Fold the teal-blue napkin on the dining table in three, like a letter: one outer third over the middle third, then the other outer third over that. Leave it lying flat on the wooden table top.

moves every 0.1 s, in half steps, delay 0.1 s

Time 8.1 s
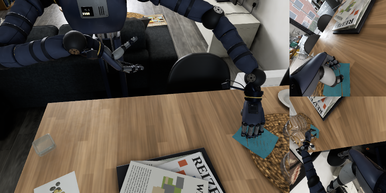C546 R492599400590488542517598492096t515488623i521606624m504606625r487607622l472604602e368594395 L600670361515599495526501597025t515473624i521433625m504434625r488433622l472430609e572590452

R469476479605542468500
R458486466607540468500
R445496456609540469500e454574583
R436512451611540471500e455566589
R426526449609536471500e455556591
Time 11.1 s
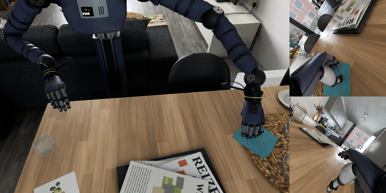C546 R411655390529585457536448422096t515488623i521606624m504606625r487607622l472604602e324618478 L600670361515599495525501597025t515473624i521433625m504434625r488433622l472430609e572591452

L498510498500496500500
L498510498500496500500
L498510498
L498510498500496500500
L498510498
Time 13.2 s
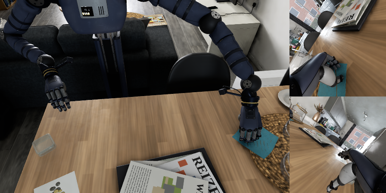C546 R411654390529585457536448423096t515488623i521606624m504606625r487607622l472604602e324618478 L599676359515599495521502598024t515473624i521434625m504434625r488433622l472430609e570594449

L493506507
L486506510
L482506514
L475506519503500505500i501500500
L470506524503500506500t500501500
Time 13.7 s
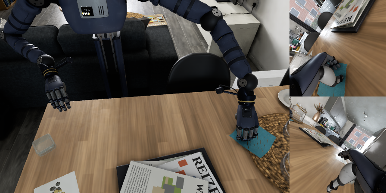C546 R411655390529585457536448423096t515488623i521606624m504606625r487607622l472604602e324618478 L596676362515599495521502598025t515473624i521433625m504434625r488433622l472430609e571593452

L466506528503500508500
L462506529505500509500
L459506533505500509500
L457506534505500511500
L457506532505500511500
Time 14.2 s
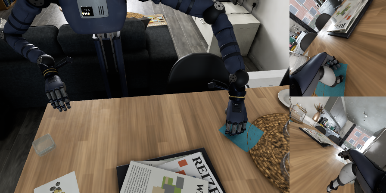C546 R411655390529585457536448422096t515488623i521606624m504606625r487607622l472604602e324618478 L586676369507600497520501598025t515473624i521433625m504434625r488433622l472430609e575589460

L459506531505500509500
L466506526503502508500t501500501
L477506519
L488506511501500504500
hold
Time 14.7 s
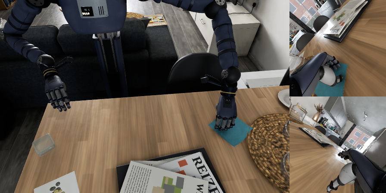C546 R411654390529585457536448423096t515488623i521606624m504606625r487607622l472604602e324618478 L578676375501600499521501598023t514472624i522433625m504434625r488433622l472430609e577585465

L498506502502500500500i499500500
hold
Lt502503500
Rt500504501i500496501m500496500r500496500l500497502 L497506504t503505500i500498500m500497500r500498500l500498500
R502500502t500512501i500488501m500488500r500488500l500491505 L491506507t503506500
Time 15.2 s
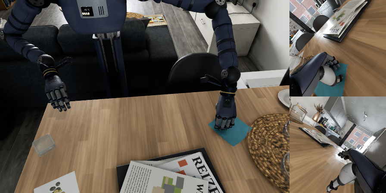C546 R411655390529585457536448423096t515488623i521606624m504606625r487607622l472604602e324618478 L577676375501600500521500598024t514472624i521433625m504434625r488433622l472430609e577585465

R501502504t500511501i500487501m500488500r500488500 L482506514500502500500i501497500r500498500
R501504508t500512500i500489500m500488500r500488500l501491504 L471506522500506500500t501504500
R500506512t500512500i500489500m500488500r500488500l501490503 L459506533502508502500
R500506516t500508500i500496500m500493500r500493500l500491502 L446506543502508502500t500501500r500502500l500502500
R500508516t500512500i500495500r500494500l500494501 L435506550500510500500t500493499i500502500m500501500r500505500l500505500
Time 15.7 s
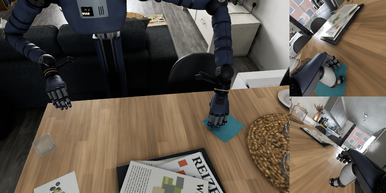C546 R411656392529585457536448422064t515507624i521586626m504587625r488587622l473588609e324618480 L570676381500600500525500597030t516476624i521431625m504431625r487431622l472429609e578583468

R500508516t500502500i500498500m500497500 L426506552500512500500t500486497i499506499m500503499
R500508516t500502500i500496500m500496500r500497500l500498500 L420504552502514500500t501481495i499509498m500505499
R502508516t501512498i500493499m500495499 L415504547502514500500t501488497r500502500l500502500
R502508514t499500500i500498500m500498500 L412502540502512502500t499513503i501493502m500497501r500495500l500495500
R500506516t500497500i500501500 L409502532502512502500i501489503
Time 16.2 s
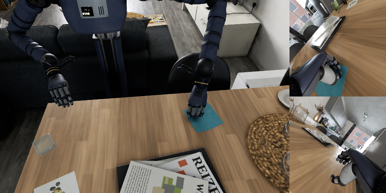C546 R411658396529585457536448423046t516519624i521579625m504581625r488582622l472584609e326618486 L549676394501600500536500593006t516458620i520440623m504436624r488436622l472434609e580578473

R500508516 L407502528500512500500i501489502m500494502
R500508516 L408504524500514500500i501492501m500497501
R500508516t500499500 L408504520502514500500m500500501
R500508514 L407504515502512500500t500503501i500495501m500501500e490536483
R502508514 L405504513500512500500t500501501i500497501e487540476
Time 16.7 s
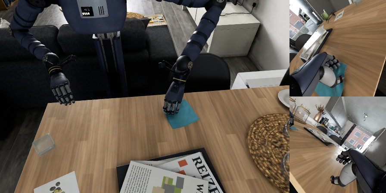C546 R411660401529585457536448423054t515513624i521581625m504581625r488582622l472584609e327618492 L524676400500600499547500588030t515475624i521428625m504431626r487430622l472429609e579583473

R500508514 L403504513502514500500i500499501e483548475
R500508516 L406504511502514500500e479554475
R500506516 L406504509500512500500t501500500i500500501e476556472
R502506516 L406504507502512500500
R502508516 L404504507502514500500i501500500
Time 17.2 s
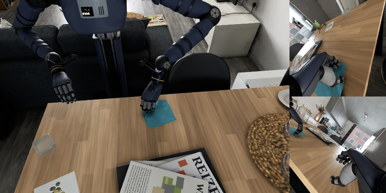C546 R411662406529585457536448423054t515513624i521581625m504581625r488582622l472584609e329617497 L498676403500600499557501582030t515475625i521429626m504431625r487430622l472429609e574596466

R500508516 L406506507500514500500
R500508514 L406504507500514500500
R500508516 L406504507502514500500i500499500
R500508516 L404504505502514500500
R500506516 L406504505500512498500
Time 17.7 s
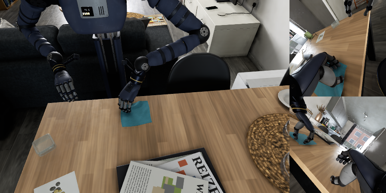C546 R411664410529585457536448422054t515513624i521581625m504581625r488582622l472584609e332616504 L472676404499600499567501574030t515475625i521431626m504431625r487430622l472429609e562612457

R500508516 L410504506500512498500i500499500
R502508514 L415502504500512500500e441536460
R500508514 L429502504500510500500i500499500
R500506512 L443502502500508500500
R501504510 L459502502500506500500
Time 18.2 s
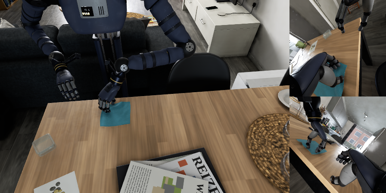C546 R411666414529585457536448423054t515513624i521581625m504581625r488582622l472584609e336615510 L450676405500600499574500567030t515475625i521431625m504431625r487430622l472429609e546623446

R501504508 L473502502500504500500t500499499i499500500
L488502500
R500500500
L500502500t500501500
Li501499500
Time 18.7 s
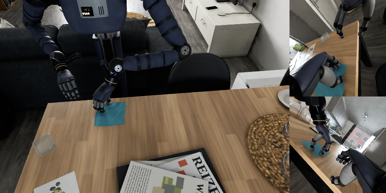C546 R411666416529585457536448422054t515513624i521581625m504581625r488582622l472584609e337615512 L445676405500600499576500565028t515475624i520432625m504431625r487430622l472429609e541626444

L500502502
L499502506
L498502512502496500500
L499502522500492500500
L498502530500492500500
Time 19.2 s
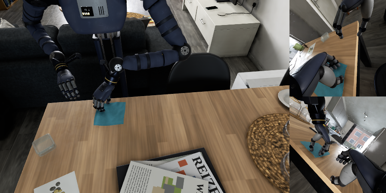C546 R411666416529585457536448422054t515513624i521581625m504581625r488582622l472584609e337615512 L445676407500600500574500567029t515475624i521431625m504431625r487430622l472429609e541626444

L499502534500490500500
L499502536500488500500t500500501
L497502536500488500500
L498502532500490500500
L498504526502492500500
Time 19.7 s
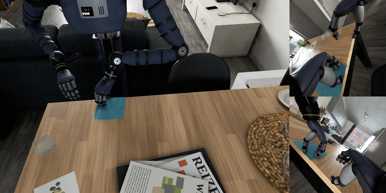C546 R411666416529585457536448422054t515513624i521581625m504581625r488582622l472584609e337615512 L444676415500600499568501573028t514474624i521431625m504431625r487430622l472429609e540631452

L498502516
L499502508500498498500i500501500
hold
hold
L501504504500494500500
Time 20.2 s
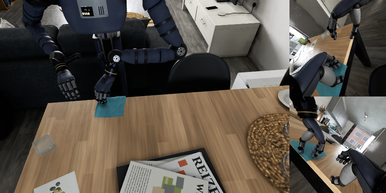C546 R411666416529585457536448422054t515513624i521581625m504581625r488582622l472584609e337615512 L444676419500600499565501576029t515475625i521431625m504431625r487430622l472429609e539632456

L501504508500488500500
L501504508502486500500
L501504506502488498500
L499502504500492498500
L500500502e499500496
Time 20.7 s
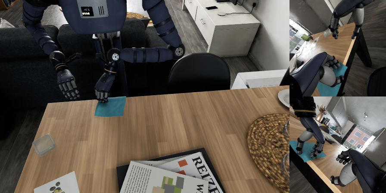C546 R411666416529585457536448422054t515513624i521581625m504581625r488582622l472584609e337615512 L444676421500600499557501582029t515475625i521431625m504431625r487430622l472429609e537634459

L502490502i499500501
L502480500t500504500i499496501m500496500r500497500l500496500
L506480501495498503500t500512500i500488500m500488500r500488500l500488500
L512482502491494507500
L522482505484490512500m500493500
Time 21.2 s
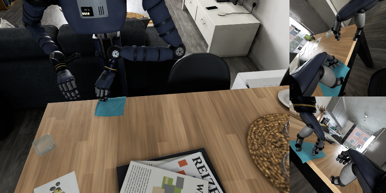C546 R411666415529585457536448422054t515513624i521581625m504581625r488582622l472584609e337615512 L445672421498600497555503583044t515483625i521423626m504423625r487423622l472420610e538634459

R502500502 L529480506478486515500i500497500
R514502504 L537486509476484515500m500499500r500499500
R527502506 L541494510475484517500t500501500
R545504510500502500500e528522502 L541500512475486517500
R563506515 L541506514476486515500
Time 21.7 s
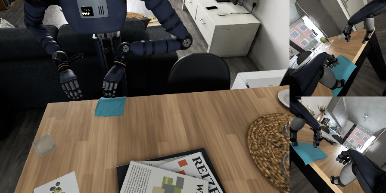C546 R415667417529585457536448422054t515513624i521581625m504581625r488582622l472584609e339616513 L454668422486596475541528587054t515487625i521419626m504419625r487418622l472417609e548629474

R574508518 L541510514478484515500
R578508519 L539510511478486515500
R574510518 L531508510480488513500e515480534
R569508516 L521506507486492510500e509488519
R551506511
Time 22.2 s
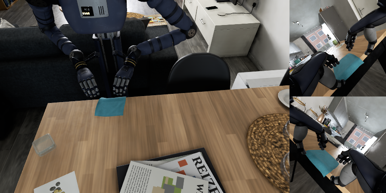C546 R436669422529585456535448422054t515513624i521581625m504581625r488582622l472584609e355624516 L463670425478586455525550583054t515488625i521419626m504419625r487418622l472417609e556622489

R531502506 L502502500
R516502504
hold
hold
hold
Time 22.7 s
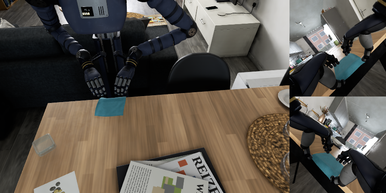C546 R442670423529585456536448422054t515513624i521581625m504581625r488582622l472584609e363627518 L464670425477586454524551582054t515488625i521419626m504419625r487418622l472417609e556622490

R503514505 L504510501498498500500
R505528505500500498500 L508522501
R504532501 L506530499
R503532492 L503532492
R502526484 L502526484
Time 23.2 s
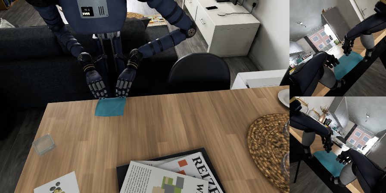C546 R443676423530585457535448422054t515513624i521581625m504581625r488582622l472584609e367626520 L465676425478585453524552582054t515488625i521419626m504419625r487418622l472417609e556622491

R501516480 L501516478
R499508478 L501508476
R501504480t500502500i500497500m500497500r500497500l500498500 L501504476t500497500i500503500m500503500r500503500l500502500
Rt500508500i500496500m500498500r500494500l500494500 L502500486t501492499i500504499
R498498498t500503500i500497500m500497500r500497500l500498500 L503496496t500497500i500503500m500503500r500503500l500502500
